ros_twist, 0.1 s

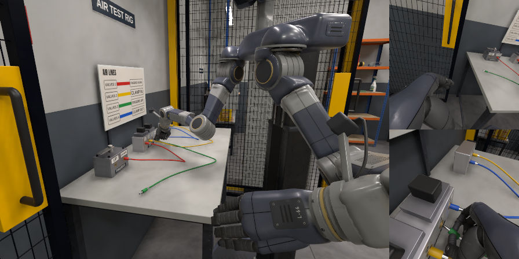R 454 -469 34, 47 1 -88, -34 -92 -20, 1, tips 20 35 106, 19 56 109, 7 46 61, -10 43 55, -23 42 50. L 257 471 191, -9 -71 -69, -99 13 0, 96, tips 15 12 123, 21 -106 124, 4 -106 125, -13 -107 122, -28 -104 102. Base. Camera 404 766 430, -15 -96 -26, -99 15 0

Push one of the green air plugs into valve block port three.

right_twist: {linear: {x: 0.000, y: 0.000, z: 0.000}, angular: {x: 0.00, y: 0.00, z: 0.00}}
right_gripper: {position: 0.000}
right_thumb: {thumb_x: -0.009, thumb_y: -0.003, thumb_z: 0.001}
right_index: {index_x: 0.000, index_y: 0.000, index_z: 0.000}
right_middle: {middle_x: 0.000, middle_y: 0.000, middle_z: 0.000}
right_ring: {ring_x: 0.000, ring_y: 0.000, ring_z: 0.000}
right_little: {little_x: 0.006, little_y: 0.001, little_z: 0.009}
left_twist: {linear: {x: 0.000, y: 0.000, z: 0.000}, angular: {x: 0.00, y: 0.00, z: 0.00}}
left_gripper: {position: 0.096}
left_thumb: {thumb_x: 0.000, thumb_y: 0.000, thumb_z: 0.000}
left_index: {index_x: 0.000, index_y: 0.000, index_z: 0.000}
left_middle: {middle_x: 0.000, middle_y: 0.000, middle_z: 0.000}
left_ring: {ring_x: 0.000, ring_y: 0.000, ring_z: 0.000}
left_little: {little_x: 0.000, little_y: 0.000, little_z: 0.000}
cmd_vel: {linear: {x: 0.000, y: 0.000}, angular: {z: 0.00}}
